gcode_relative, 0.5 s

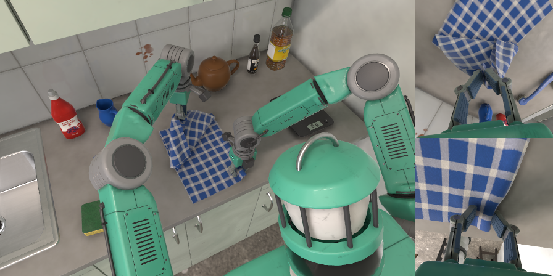R 443 -80 12, 0 1 -100, 2 -100 -1, 28. L 623 51 182, 3 0 -100, -83 56 -2, 5. Base. Camera 12 226 884, 55 -24 -80, -40 -92 0

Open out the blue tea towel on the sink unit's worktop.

T1 G91 G1 X0.5 Y0.2 Z9.5 A-0.2 B-0.1 C0.1 S9.3
T2 G91 G1 X0.0 Y0.0 Z0.0 A0.0 B0.0 C0.0 S0.0
